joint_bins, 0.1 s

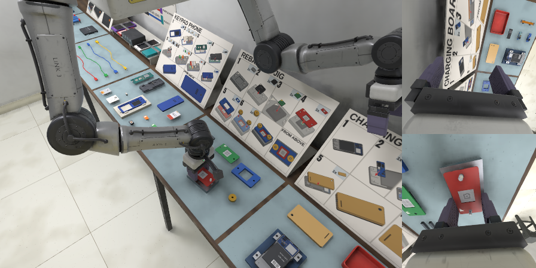R joints 18 21 -74 91 24 -77 60, 288 -56 38, 0 0 -100, 14 -99 0, 47. L joints 31 6 -1 90 6 -99 0, 617 273 329, 38 0 -93, 0 -100 0, 94. Torso joints 597. Base. Camera 683 -358 747, -54 43 -73, 62 79 0

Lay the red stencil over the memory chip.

128 128 128 127 128 129 128 119 128 128 128 128 128 128 128 255 128 128 128 128
